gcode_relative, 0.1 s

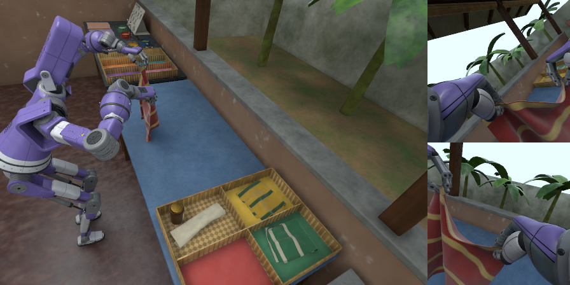R 512 -92 343, 24 39 -89, 96 6 29, 0, tips 15 40 124, 22 54 126, 5 53 124, -13 48 122. L 542 116 432, 45 -30 -84, -70 46 -54, 0, tips 15 -43 122, 21 -56 125, 4 -55 124, -13 -51 122. Base. Camera 279 -1167 1025, 39 64 -66, 89 -44 11

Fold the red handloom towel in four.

T1 G91 G1 X4.6 Y-5.4 Z9.4 A-2.6 B-2.3 C-0.4 S0.0
T2 G91 G1 X0.8 Y0.8 Z-2.8 A-0.1 B0.0 C3.4 S0.0
